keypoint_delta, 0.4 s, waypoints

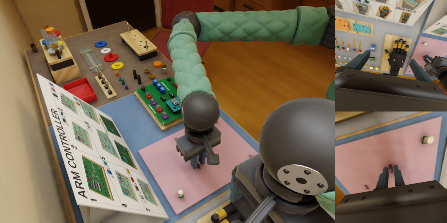R 51 603 390, 0 100 0, -87 0 -49, 16. L 120 395 135, 0 100 0, -46 0 89, 110. Camera 628, -4 71 71, 100 6 0

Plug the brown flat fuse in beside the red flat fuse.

R500503500500499500500499500 L500500500500500500500500500
